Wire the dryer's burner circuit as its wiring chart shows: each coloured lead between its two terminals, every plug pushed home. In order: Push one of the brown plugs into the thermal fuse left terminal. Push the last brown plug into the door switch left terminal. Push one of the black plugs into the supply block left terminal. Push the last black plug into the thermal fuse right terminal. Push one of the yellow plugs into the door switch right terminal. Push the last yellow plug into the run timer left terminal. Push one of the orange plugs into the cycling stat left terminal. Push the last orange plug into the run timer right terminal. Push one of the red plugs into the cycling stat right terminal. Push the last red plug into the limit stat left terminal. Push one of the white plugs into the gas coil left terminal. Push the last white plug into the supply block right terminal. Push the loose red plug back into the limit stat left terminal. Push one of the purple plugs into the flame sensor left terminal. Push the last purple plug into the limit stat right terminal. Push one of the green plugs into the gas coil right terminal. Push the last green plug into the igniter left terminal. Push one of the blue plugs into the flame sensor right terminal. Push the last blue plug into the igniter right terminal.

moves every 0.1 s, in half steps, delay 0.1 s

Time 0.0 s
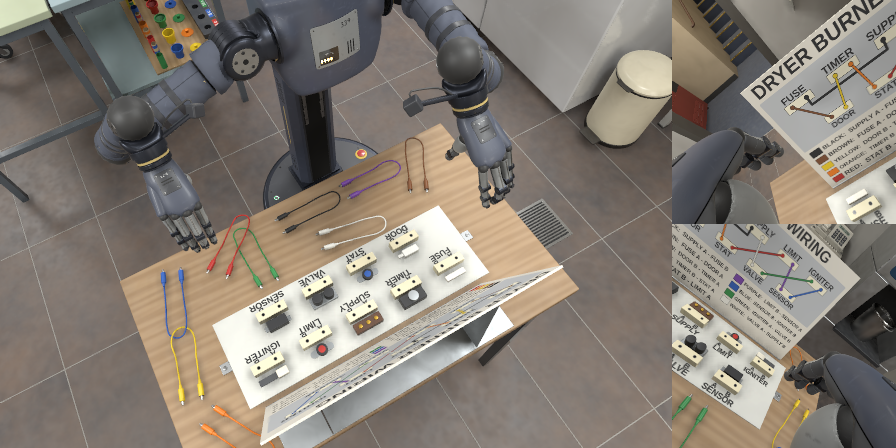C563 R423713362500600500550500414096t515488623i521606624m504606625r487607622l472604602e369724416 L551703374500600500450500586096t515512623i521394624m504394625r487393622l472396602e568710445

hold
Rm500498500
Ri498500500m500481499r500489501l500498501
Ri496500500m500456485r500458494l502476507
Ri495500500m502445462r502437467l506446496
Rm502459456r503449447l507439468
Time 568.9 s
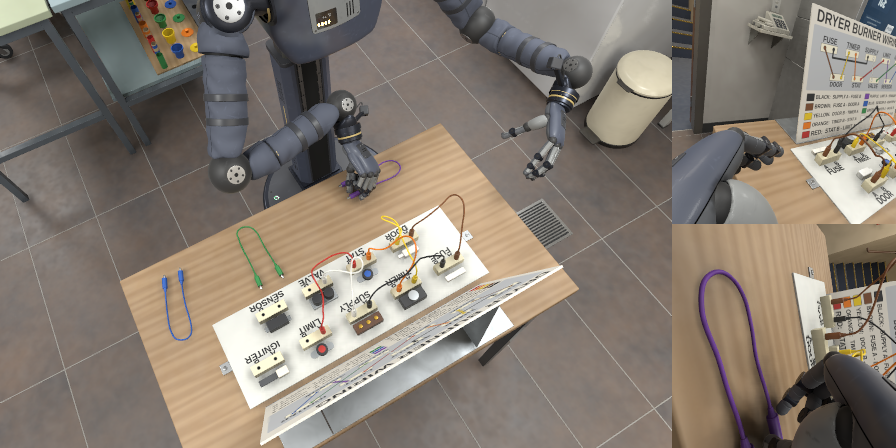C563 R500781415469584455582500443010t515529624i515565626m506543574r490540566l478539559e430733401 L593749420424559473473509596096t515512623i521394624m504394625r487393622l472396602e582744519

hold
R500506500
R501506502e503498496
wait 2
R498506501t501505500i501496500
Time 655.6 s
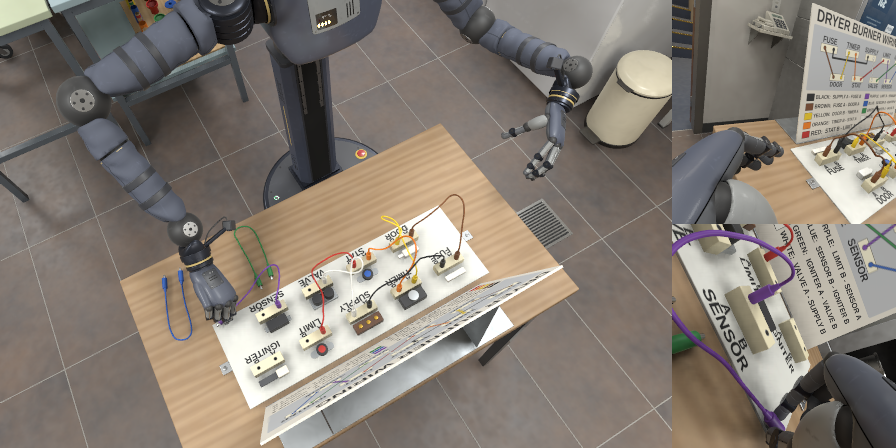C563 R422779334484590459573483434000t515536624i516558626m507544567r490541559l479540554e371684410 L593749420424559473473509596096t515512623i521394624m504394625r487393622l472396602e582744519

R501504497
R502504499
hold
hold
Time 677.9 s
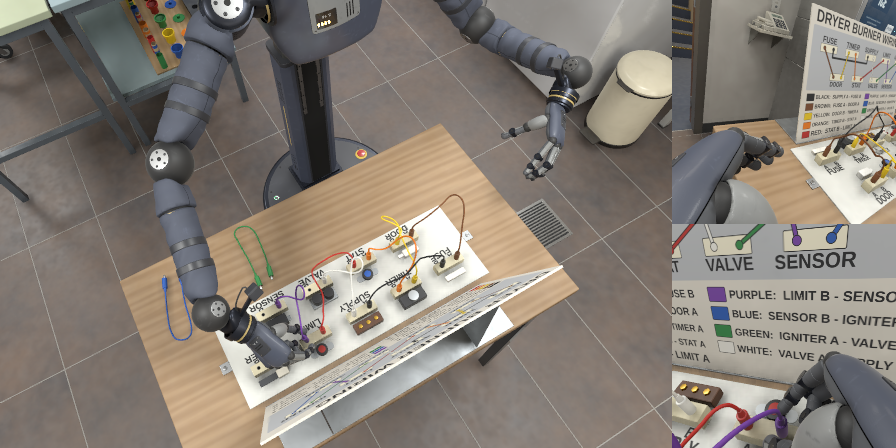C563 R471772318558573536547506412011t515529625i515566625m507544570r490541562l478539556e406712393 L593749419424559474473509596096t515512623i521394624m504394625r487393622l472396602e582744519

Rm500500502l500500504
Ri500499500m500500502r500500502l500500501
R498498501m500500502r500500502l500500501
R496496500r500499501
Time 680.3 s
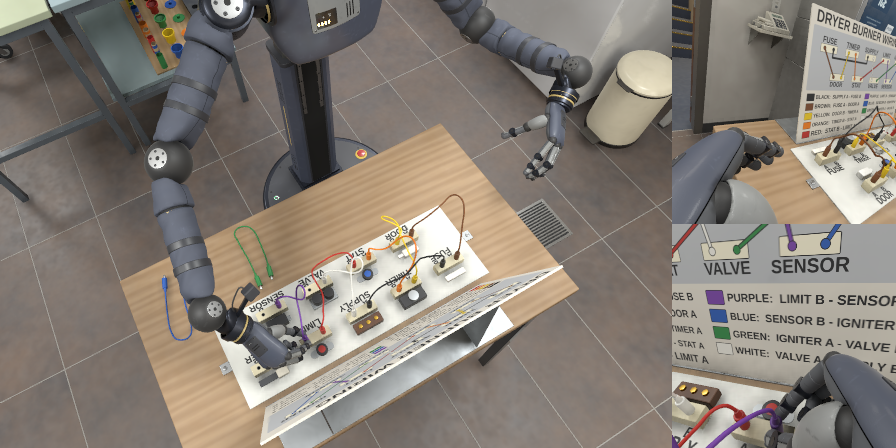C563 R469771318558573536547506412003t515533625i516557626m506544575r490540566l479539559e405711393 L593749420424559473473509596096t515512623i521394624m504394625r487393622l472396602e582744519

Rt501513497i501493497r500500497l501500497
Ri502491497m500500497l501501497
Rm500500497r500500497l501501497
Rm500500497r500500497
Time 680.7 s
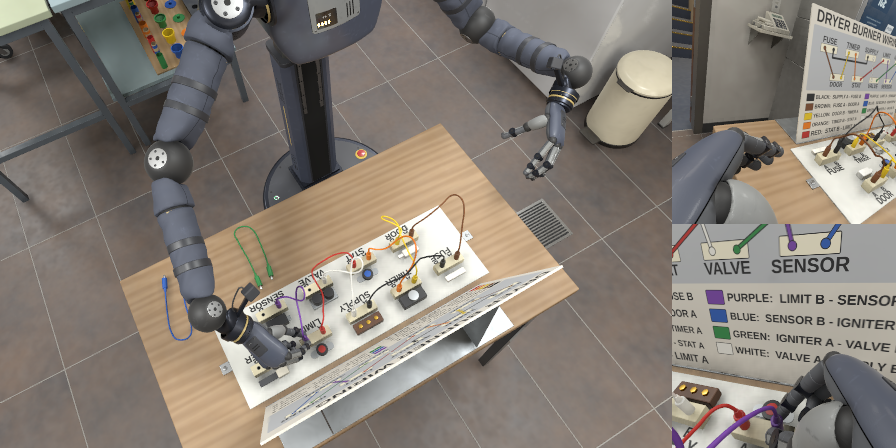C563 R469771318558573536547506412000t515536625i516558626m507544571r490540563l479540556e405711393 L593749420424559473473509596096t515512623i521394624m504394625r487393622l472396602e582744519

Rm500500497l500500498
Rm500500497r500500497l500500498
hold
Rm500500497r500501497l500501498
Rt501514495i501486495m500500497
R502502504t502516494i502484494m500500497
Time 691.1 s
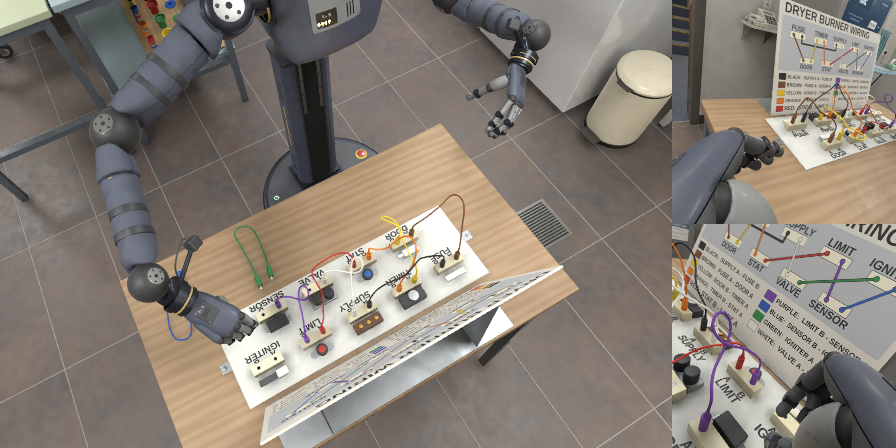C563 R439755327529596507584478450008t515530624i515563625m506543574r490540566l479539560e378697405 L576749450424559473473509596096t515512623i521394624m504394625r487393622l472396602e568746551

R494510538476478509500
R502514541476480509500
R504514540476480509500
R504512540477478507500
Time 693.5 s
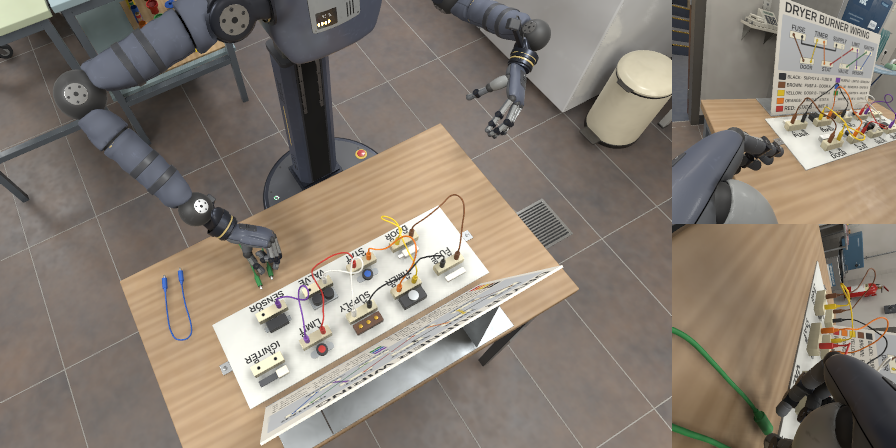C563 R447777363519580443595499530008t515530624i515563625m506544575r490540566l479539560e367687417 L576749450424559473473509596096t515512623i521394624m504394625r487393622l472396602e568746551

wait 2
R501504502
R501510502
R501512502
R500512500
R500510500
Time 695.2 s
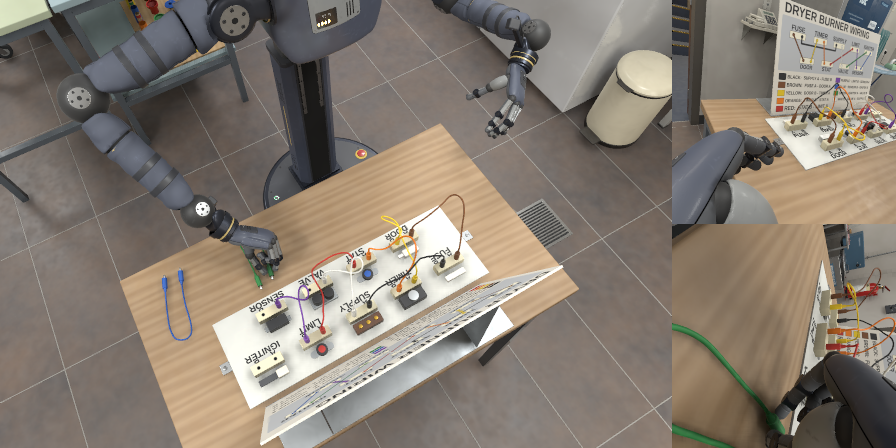C563 R447781364519580443595499530002t515534624i516560626m506544575r490540566l479539560e367689417 L576749450424559473473509596096t515512623i521394624m504394625r487393622l472396602e567746551

R499502498t500501499i500498499
Rt501505498i501494498m500500498r500500498l500500499
Rt501507497i501492497m500500497r500500497l501500497
Rm500500497
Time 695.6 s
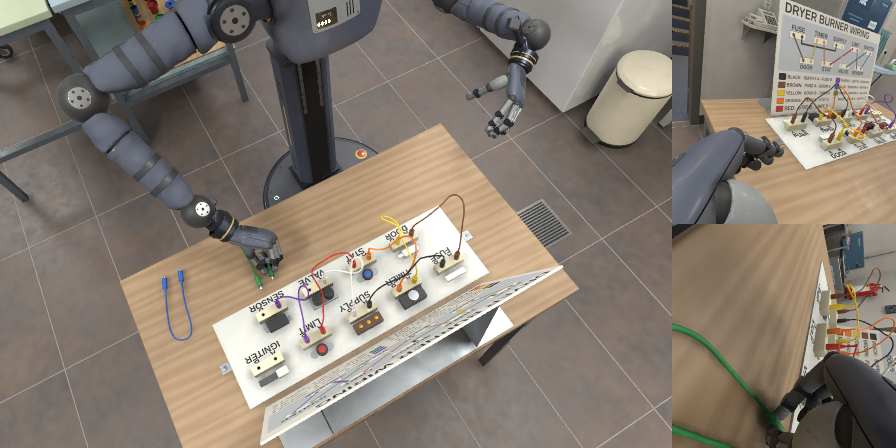C563 R447781364519580443595498530000t515536624i516558626m506544573r490540565l479539559e367690417 L576749450424559473473509596096t515512623i521394624m504394625r487393622l472396602e567746551

Rm500500497r500500497l501500497
R502500499500506500500m500500497r500500497l500500498
R504498498501512497500m500500497l500500498
R506496495502516495500t501505499i501494498m500500497r500500497l500500498
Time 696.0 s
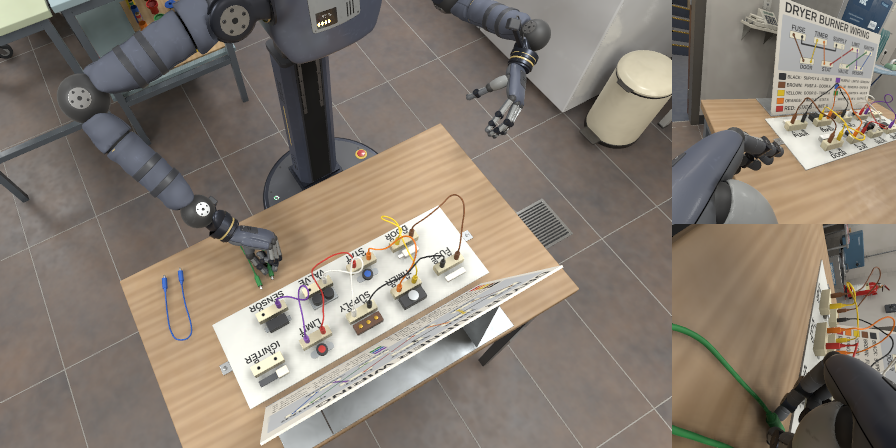C563 R447780363517580443596498526000t515536624i516558625m506544569r490540561l479539555e367690417 L576749450424559473473509596096t515512623i521394624m504394625r487393622l472396602e567746551

R508494494502522495500t501504499i501496499m500500497r500501498l500501498
R510494493502524495500t500504499
R510494493501524493500m500500499l500501500
R511494495501526493500m500500501r500501501e500508500
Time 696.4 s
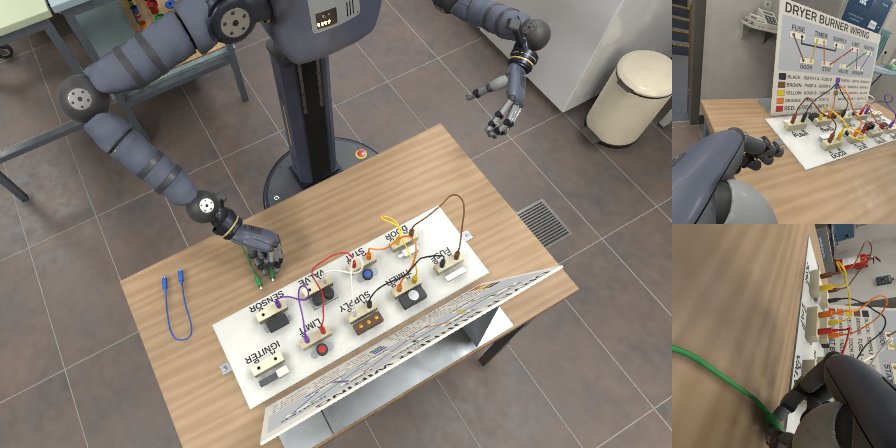C563 R448780362512581442599494512000t515536624i516558626m507544567r490541559l479540554e367692418 L576749450424559473473509596096t515512623i521394624m504394625r487393622l472396602e568746551

R509496496502526495500
R510492489499524494500
R508496489502524495500
R509496491502524495500
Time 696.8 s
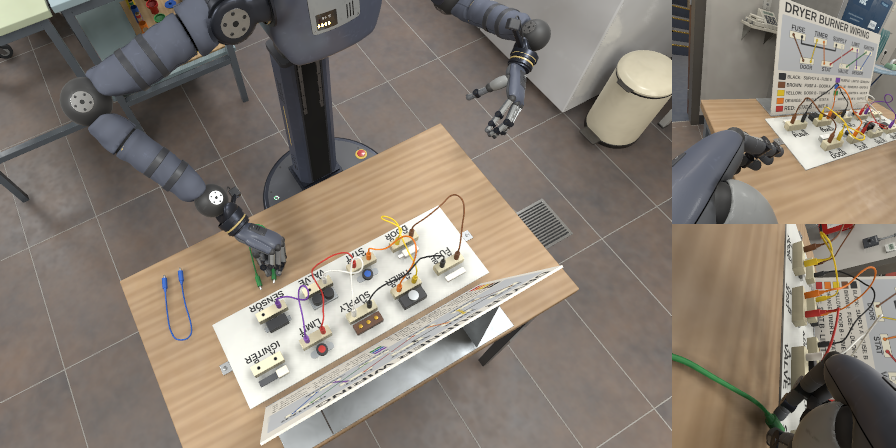C563 R450779360505581441599489493000t514536624i516558626m507544568r490541560l479541554e367693417 L576749450424559473473509596096t515512623i521394624m504394625r487393622l472396602e568747551

R509496491502526495500
R509496491502526495500
R512496492499522494500
R515498486500516496500e512518492
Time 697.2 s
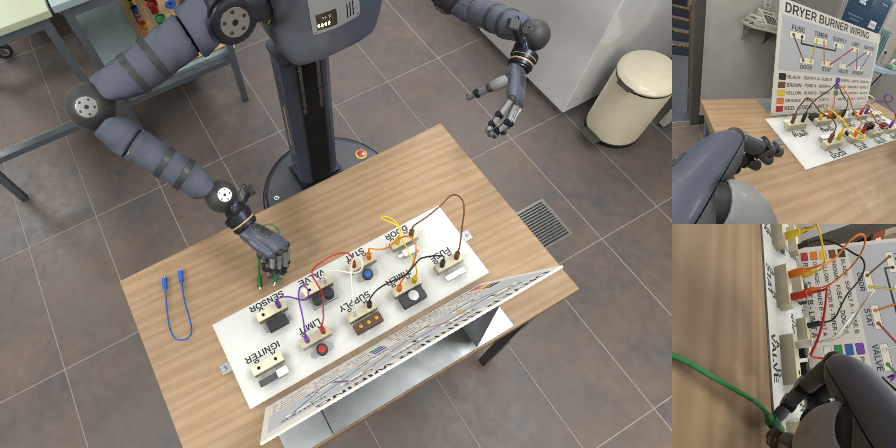C563 R452778358497582442596485475000t514536624i516558626m507544568r490541560l479541554e369697417 L576749450424559473473509596096t515512623i521394624m504394625r487393622l472396602e568747551

R516502481501510497500
R517504481499506498500e516510483
R515506486500506500500
R512502488500504500500e513502485
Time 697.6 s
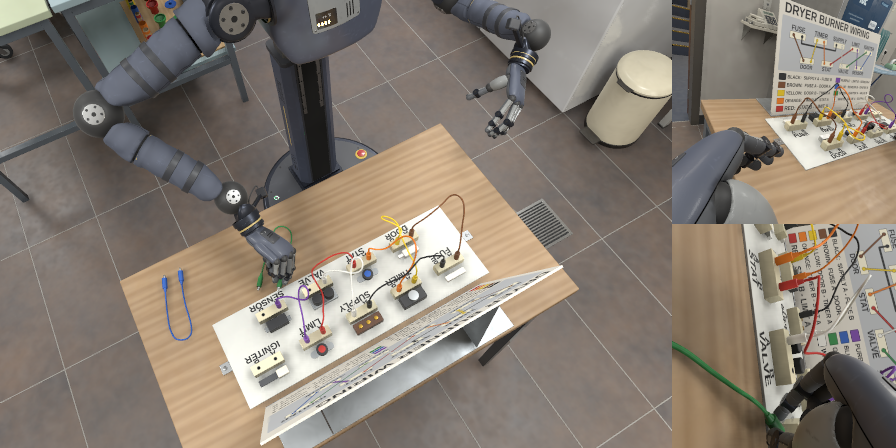C563 R455778355495582442593483468000t514536624i516558626m507544568r490541560l479541554e372700414 L576749450424559473473509596096t515512623i521394624m504394625r487393622l472396602e568746551

R505504493
R502500495
Rt502504499
hold
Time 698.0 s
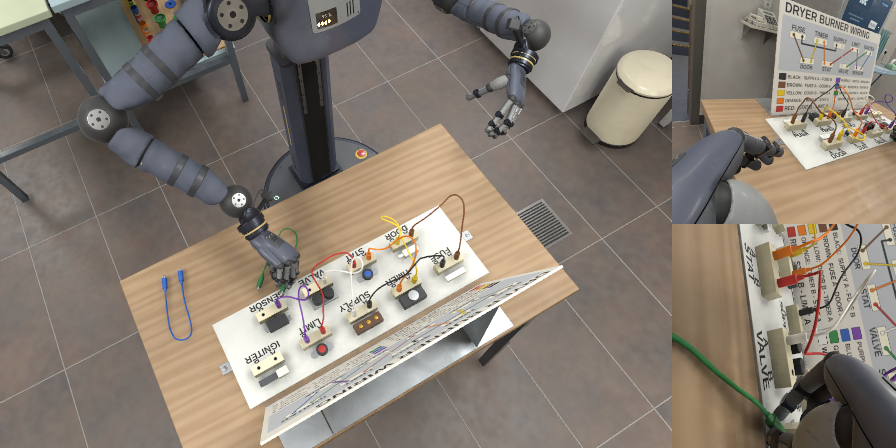C563 R456779353494582443593483467000t514536624i516558626m507544568r490541560l479541554e373700412 L576749450424559473473509596096t515512623i521394624m504394625r487393622l472396602e567746551

hold
hold
hold
R500500500500502500500
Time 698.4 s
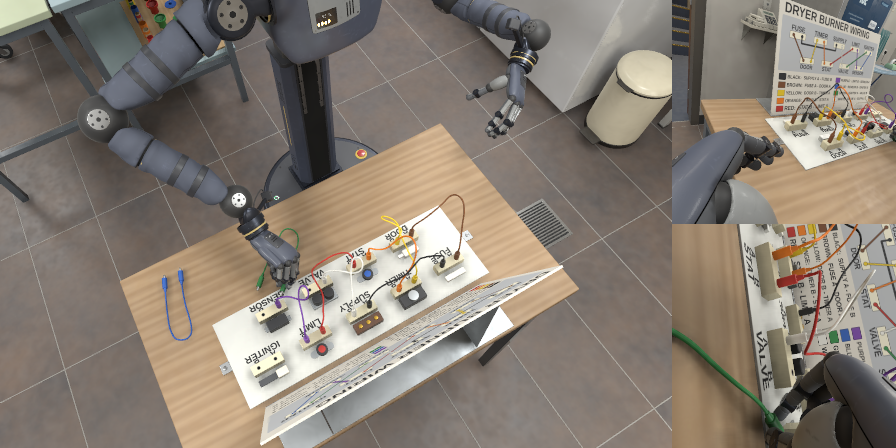C563 R456779353494582443593483467000t516535624i516558626m507544568r490541560l479541554e373700412 L576749450424559473473509596096t515512623i521394624m504394625r487393622l472396602e567746551

R500502500
R501504497
R501504497
hold
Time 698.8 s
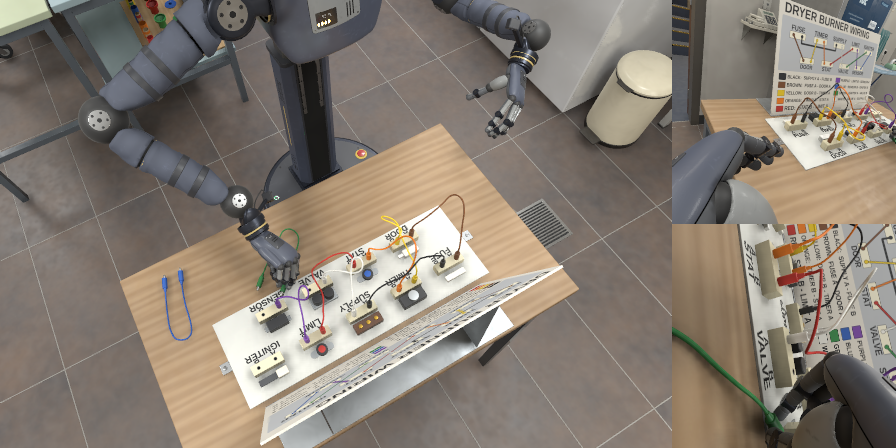C563 R456779353494582443593483466000t516535624i516558626m507544568r490541560l479541554e373700412 L576749450424559473473509596096t515512623i521394624m504394625r487393622l472396602e567746551

hold
Rt500503499i500497499
Rt500501500i500499500
Rt500499500i500501500
Rt500498500i500502500
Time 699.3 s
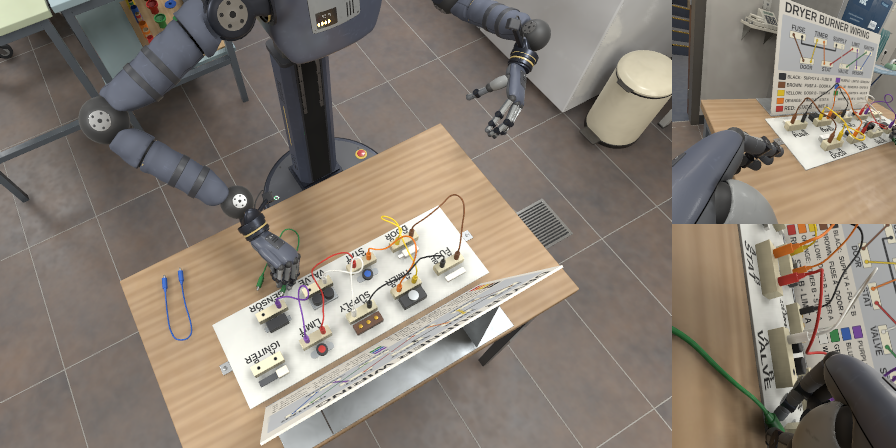C563 R456779353494582443593483466001t515535624i516558626m507544568r490541560l479541554e373700412 L576749450424559473473509596096t515512623i521394624m504394625r487393622l472396602e567746551

Rt500497500i500503500
Ri500502500
Rt500499500m500500502r500500501l500499501
Ri499501500m500499503r500500502l500499503
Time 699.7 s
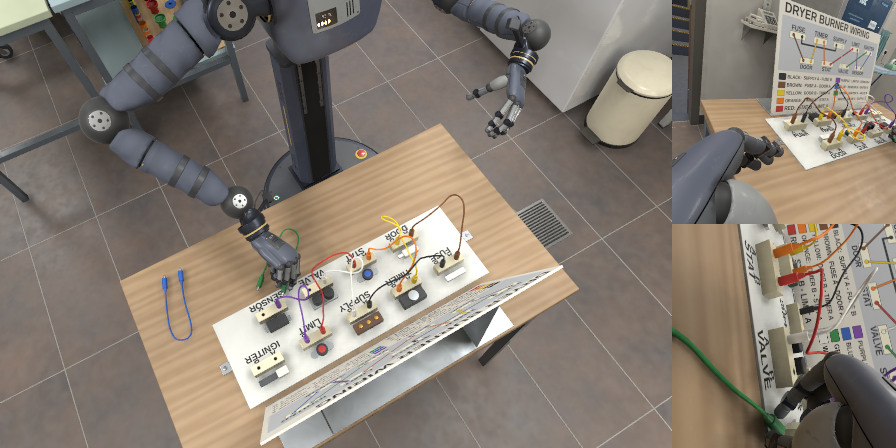C563 R456779353494582443593483466005t515532624i516561626m507544568r490541560l479541554e373700412 L576749450424559473473509596096t515512623i521394624m504394625r487393622l472396602e568746551

Rm500499504r500500503l501498503
Rm500499503l501499503
Rm500500502r500500502l500500502
Rm500500502r500500502
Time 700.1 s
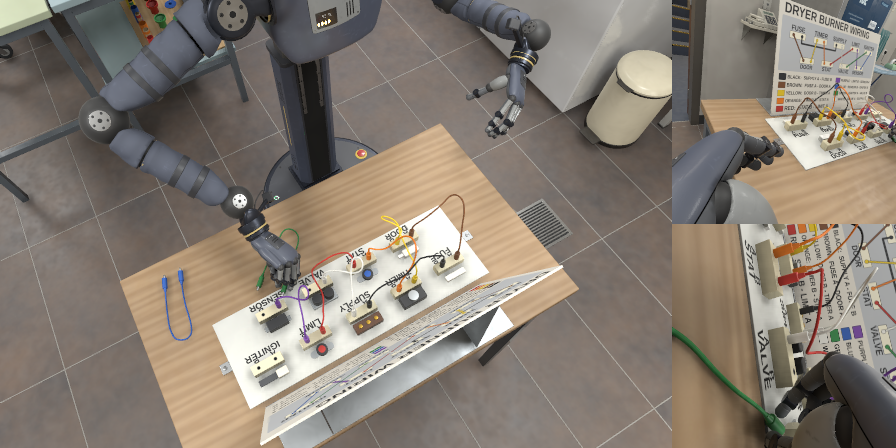C563 R456779353494582443593483466005t515532624i515562626m507543572r490541564l479539558e373700412 L576749450424559473473509596096t515512623i521394624m504394625r487393622l472396602e568746551

Rl500500501
R500500500m500501502r500499501l500500501
R501502502494500501500r500499501
R502504504487500502500
R503504505486498502500
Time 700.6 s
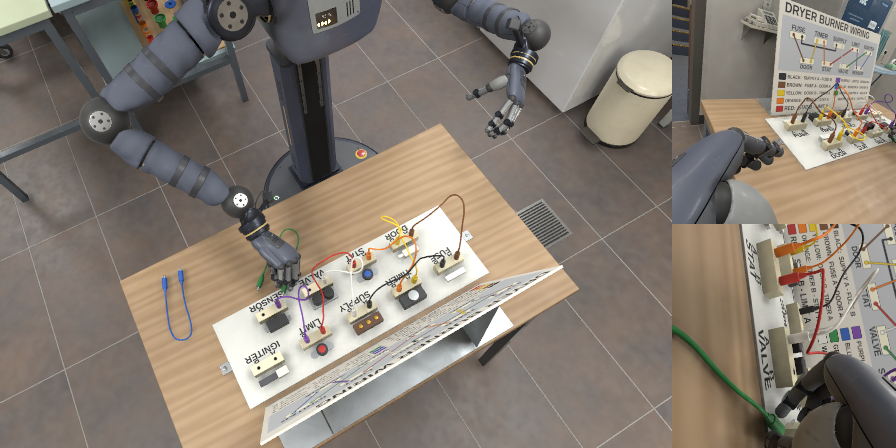C563 R457780353493579439593482467005t515532624i515562626m507544575r490540566l478539559e373702413 L576749450424559473473509596096t515512623i521394624m504394625r487393622l472396602e568746551

R502502504487498504500
R502504504487500504500
R501504502486500502500
R501502502490500503500
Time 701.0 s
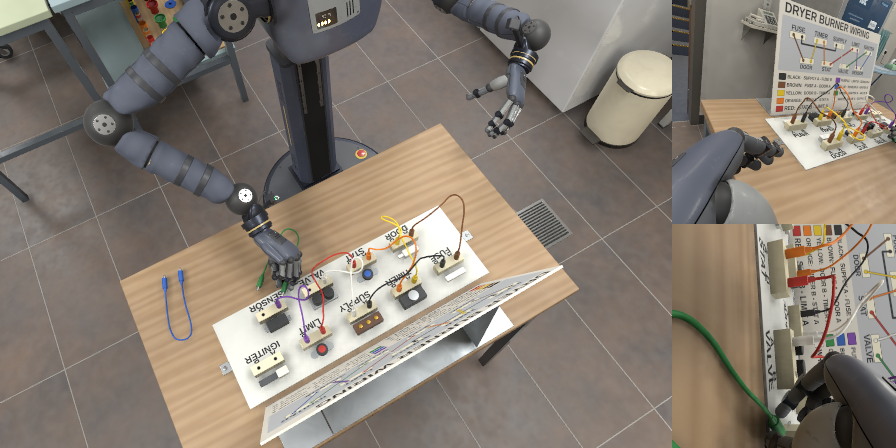C563 R457780353492572431593481469005t515532624i515562626m507544575r490540566l478539559e374705414 L576749450424559473473509596096t515512623i521394624m504394625r487393622l472396602e568746551

hold
hold
hold
R500502500
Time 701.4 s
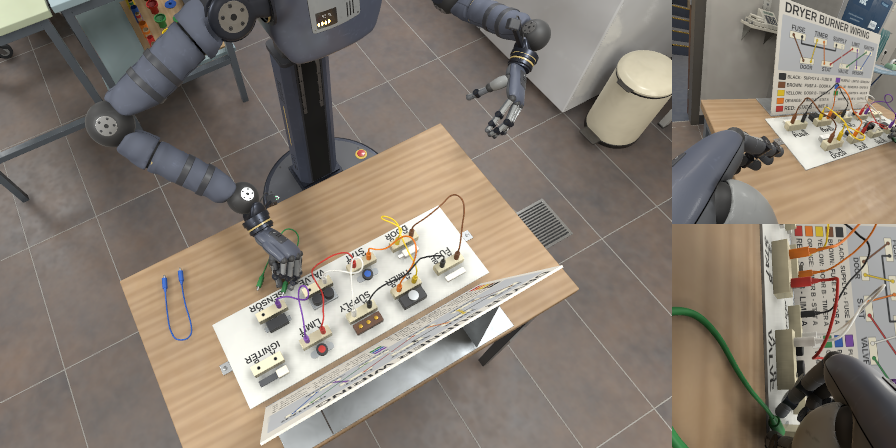C563 R457780353491571430593482470005t515532624i515562626m507544575r490540566l478539559e374705414 L576749450424559473473509596096t515512623i521394624m504394625r487393622l472396602e567746551

hold
hold
hold
Rt501499501
Rt501504500i501494500
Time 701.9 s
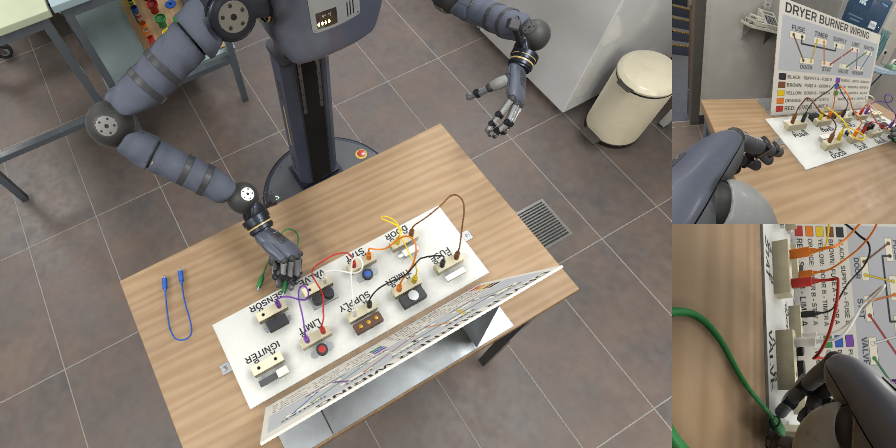C563 R457780354491571430593482470005t514533624i515562626m507544575r490540566l478539559e374705414 L576749450424559473473509596096t515512623i521394624m504394625r487393622l472396602e567746551

hold
Rt501506500i501494500
Rt501502500i500496499
Rt501506498i501492497m500500498r500500499l500500499
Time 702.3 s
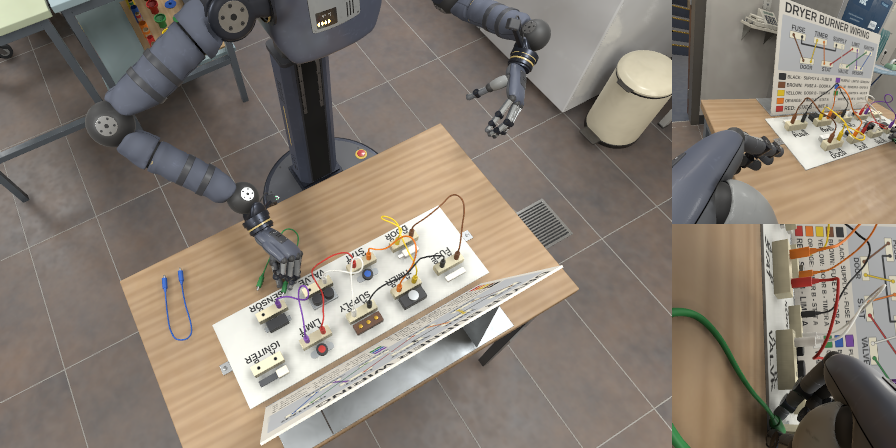C563 R457780354491571430593482470001t514535625i516558627m507544575r490540566l478539559e374705414 L576749450424559473473509596096t515512623i521394624m504394625r487393622l472396602e567746551

Rt502509497i502490496m500500497r500500497l501500497
Rt501507498i501493498m500500497
Rt501505499i500496499m500500497r500500497
Rm500500497r500500497l500501498
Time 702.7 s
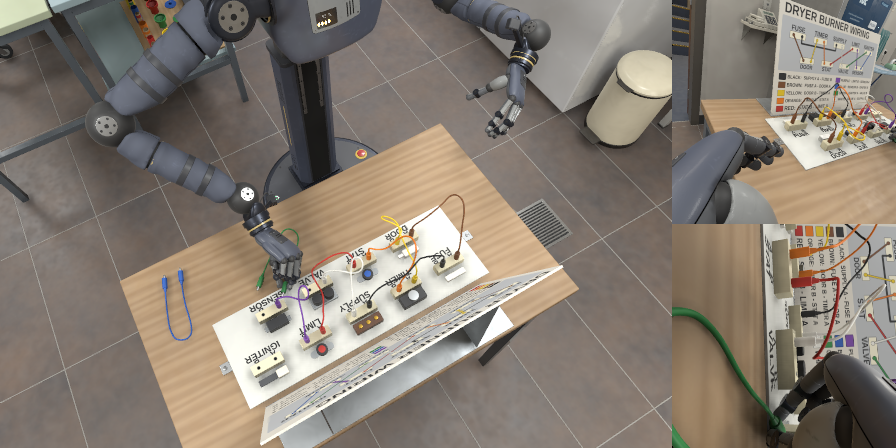C563 R457780353491571430593482470001t514535625i516558626m507544572r490540563l479539557e374705414 L576749450424559473473509596096t515512623i521394624m504394625r487393622l472396602e567746551

Ri501495498m500500497
Rr499501498
hold
hold
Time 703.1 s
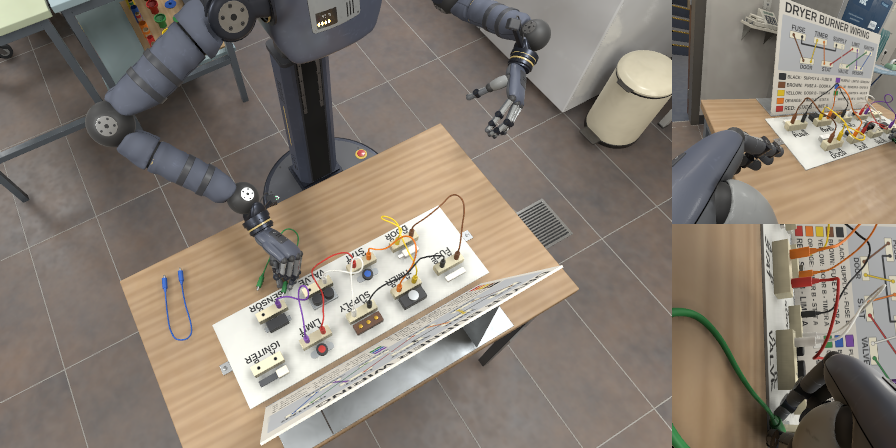C563 R457780354491571430593482470001t514535625i516558626m507544569r490541560l479540555e374705414 L576749450424559473473509596096t515512623i521394624m504394625r487393622l472396602e567746551

R497490504
R495478509
R495466513500498496500
R495460513503498492500
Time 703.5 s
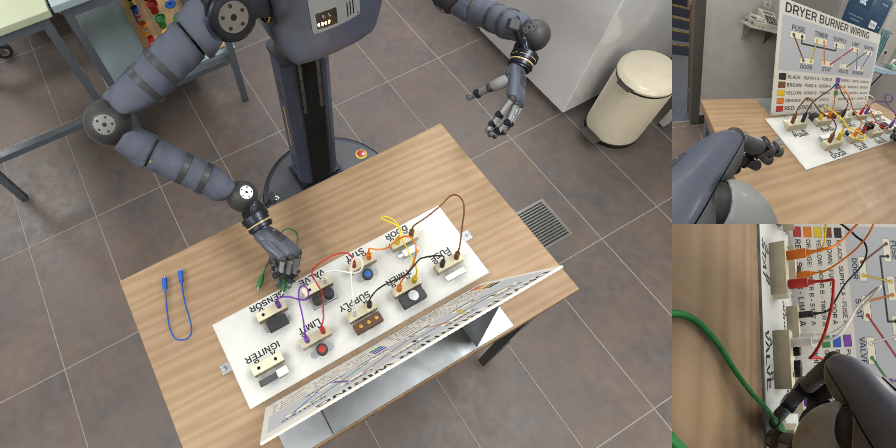C563 R456777355491571430593481470001t514535625i516558626m507544569r490541560l479540555e372702414 L576749450424559473473508596096t515512623i521394624m504394625r487393622l472396602e567746551

R495470509505496482500
R496484502509492472500
R495494498511490468500
R494494496511488468500
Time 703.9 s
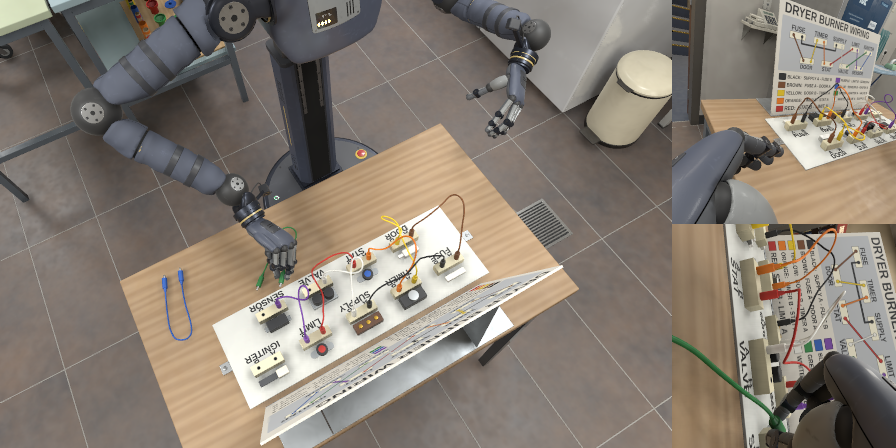C563 R456772356506574434591468472001t514535625i516558626m507544568r490541560l479540555e369696416 L576749450424559473473509596096t515512623i521394624m504394625r487393622l472396602e568746551

R495494498511488468500
R496494500514488469500
R497494499517488470500
R497494499520488473500
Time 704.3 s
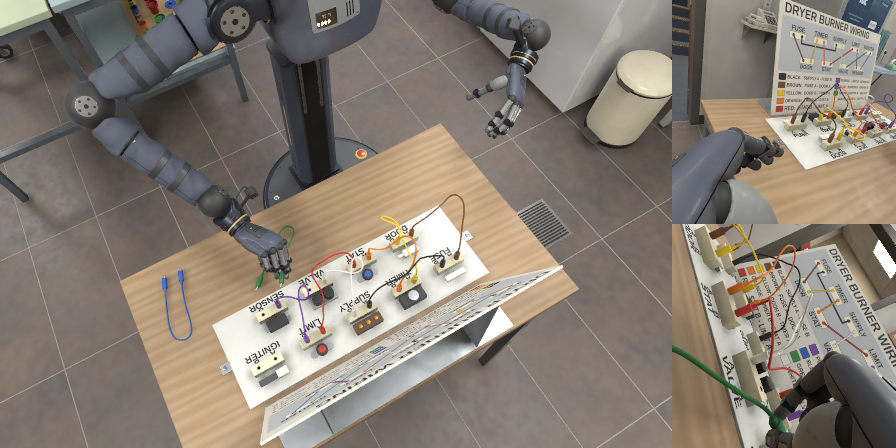C563 R456771356528576442584451476001t515535625i516558626m507544568r490541560l479540555e368694418 L576749450424559473473509596096t515512623i521394624m504394625r487393622l472396602e568746551

R499492498520486473500
R499492498520486473500
R499492498524484475500
R498492496527484478500
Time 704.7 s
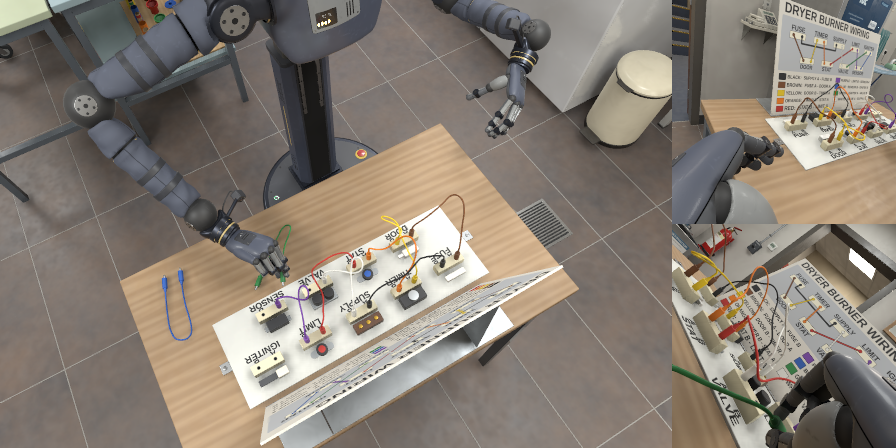C563 R456769356548576457575439476001t514535625i516558626m507544568r490541560l479540555e368694416 L576749450424559473473509596096t515512623i521394624m504394625r487393622l472396602e567746551

R500492496529486482500
R501492497530486484500
R503492496531488485500
R502492495532490489500
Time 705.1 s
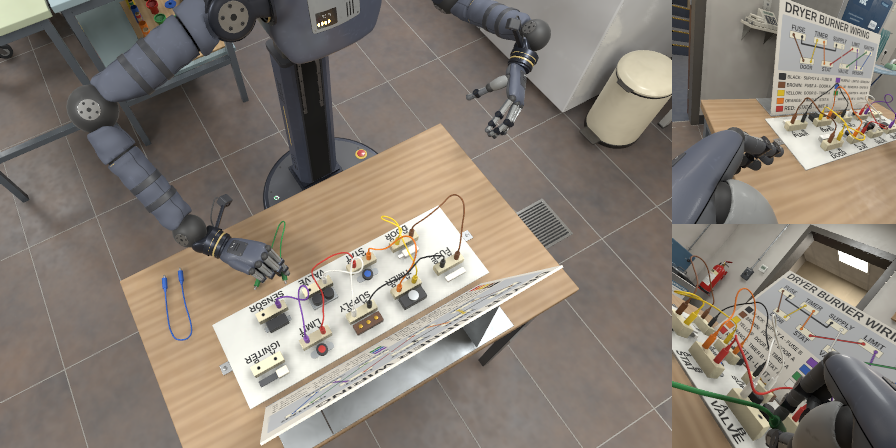C563 R456767356563575481569435470001t514535625i516558626m507544568r490541560l479540555e370696414 L576749450424559473473509596096t515512623i521394624m504394625r487393622l472396602e567746551

R504492494535492494500
R504494494537496498500
R505494493536500501500
R505492493534504501500
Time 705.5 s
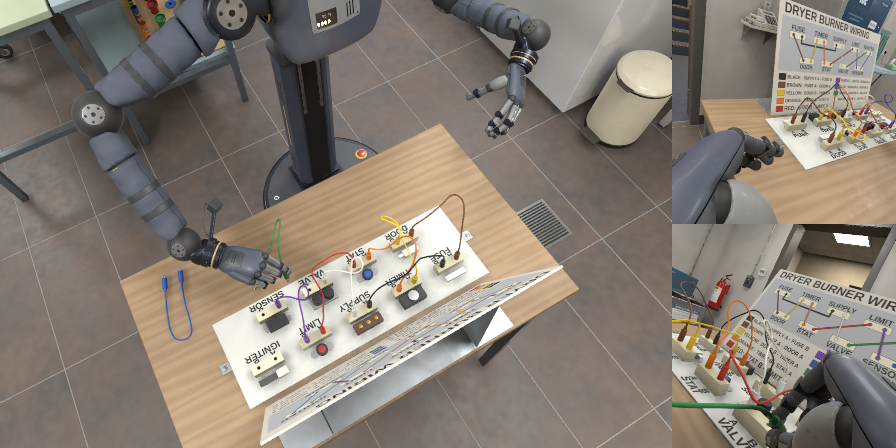C563 R457766356565576503569442456001t514535625i516558626m507544568r490541560l479540555e373696412 L576749450424559473473509596096t515512623i521394624m504394625r487393622l472396602e567746551

R507492492533508504500
R506494495532512507500
R506496495530518508500
R506496495529520506500
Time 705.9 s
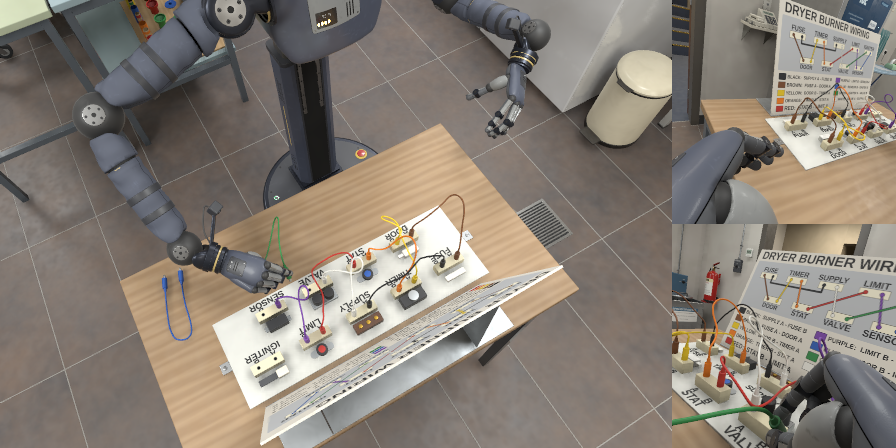C563 R459765355563576516566458438001t514535625i516558626m507544568r490541560l479540555e373694411 L576749450424559473473509596096t515512623i521394624m504394625r487393622l472396602e567746551

R505498497527522505500
R505498496525526506500
R505498497523528507500
R505498497520528506500
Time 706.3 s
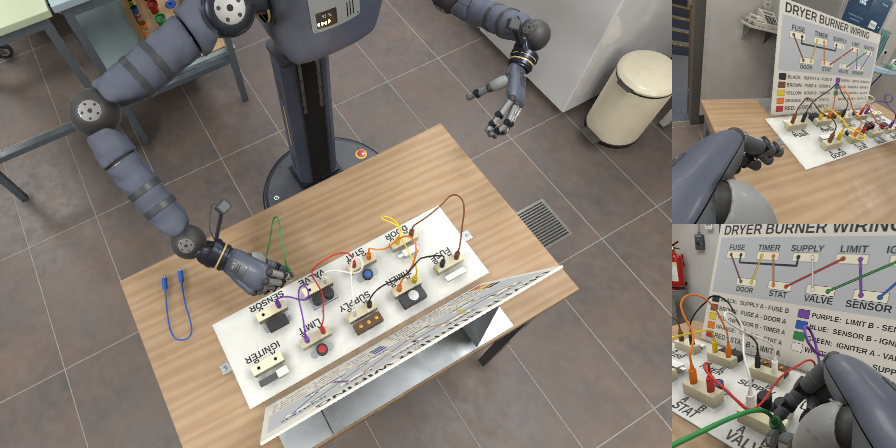C563 R460765354564575519556472422001t514535625i516558626m507544568r490541560l479540555e372691411 L576749450424559473473509596096t515512623i521394624m504394625r487393622l472396602e567746551

R504498498518528505500
R504498498517530503500
R504498498517532503500
R504498498516530501500
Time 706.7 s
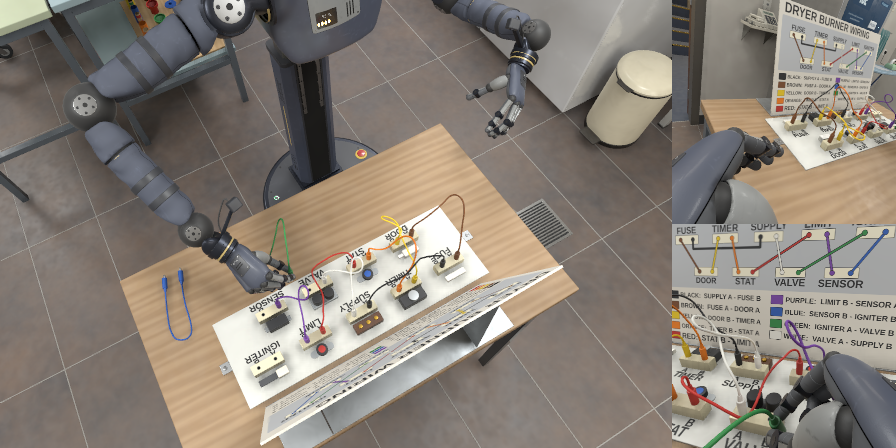C563 R461765353565574515538485409001t514535625i516558626m507544568r490541560l479540555e370689412 L576749450424559473473509596096t515512623i521394624m504394625r487393622l472396602e568746551

R504498500512526501500
R504502503509522500500
R503502501506520499500
R502500499505524497500
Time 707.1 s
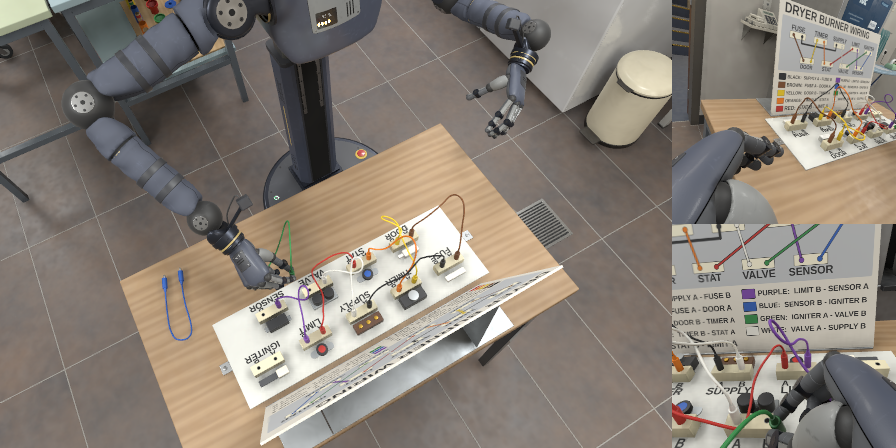C563 R461764353567574509520493402001t514535625i516558626m507544568r490541560l479540555e369692415 L576749450424559473473509596096t515512623i521394624m504394625r487393622l472396602e568746551

R504500498508530498500
R504500500510532497500e496528515
R504498500510534497500 L500500500
R504500503509536496500
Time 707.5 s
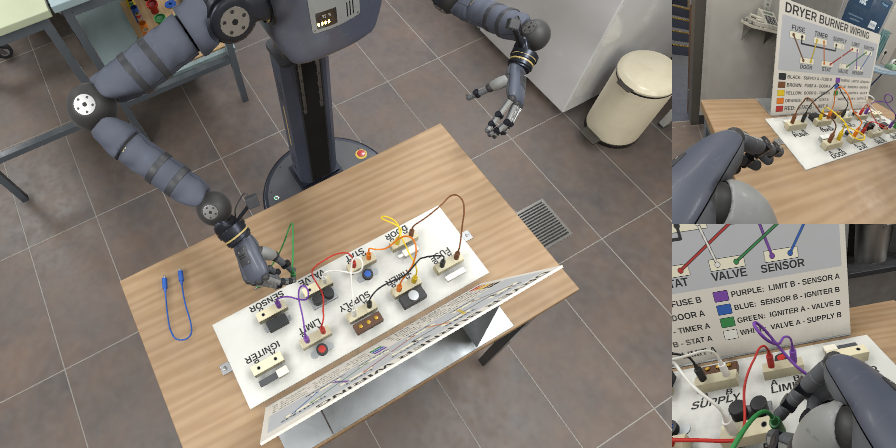C563 R462764353569572499499499400001t514535625i516558626m507544568r490541560l479540555e368698418 L576749450424559473473508596096t515512623i521394624m504394625r487393622l472396602e568746551

R504498500505534493500
R505502502504534494500
R505502502504534494500
R503500501503526496500
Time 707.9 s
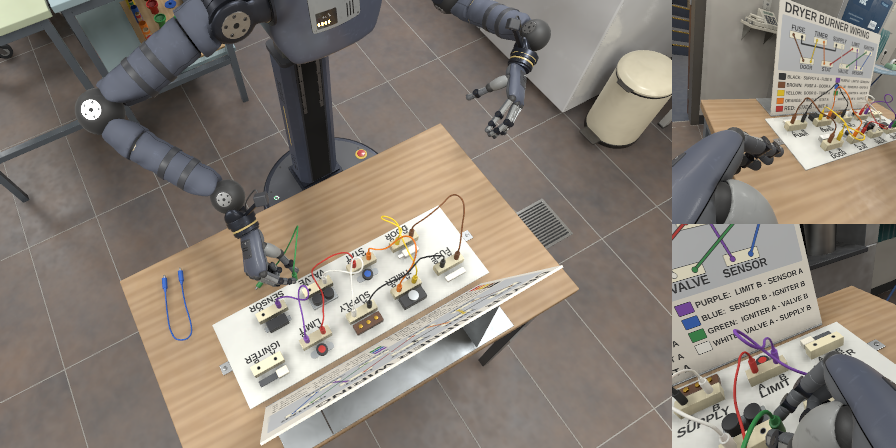C563 R463764352570570484473504404001t514535625i516558626m507544568r490541560l479540555e369706421 L576749450424559473473509596096t515512623i521394624m504394625r487393622l472396602e568746551

hold
R502500499500504500500
hold
R501500502
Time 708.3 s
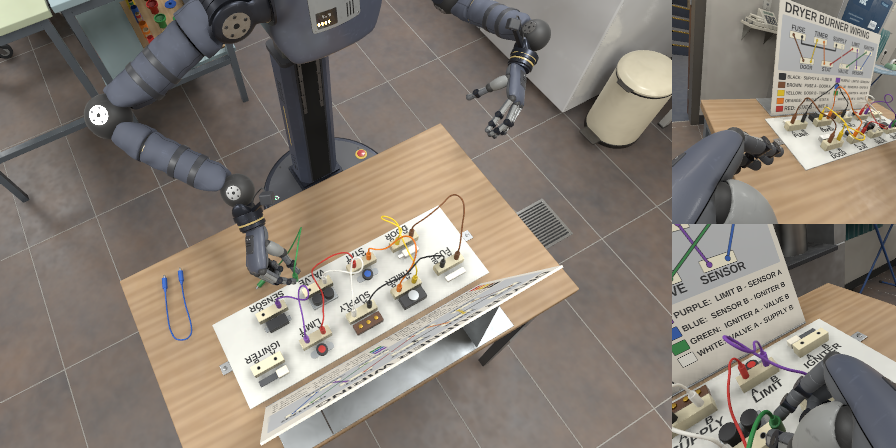C563 R463764352569569478465506407001t514535625i516558626m507544568r490541560l479540555e370709421 L576749450424559473473509596096t515512623i521394624m504394625r487393622l472396602e568746551

hold
hold
hold
hold
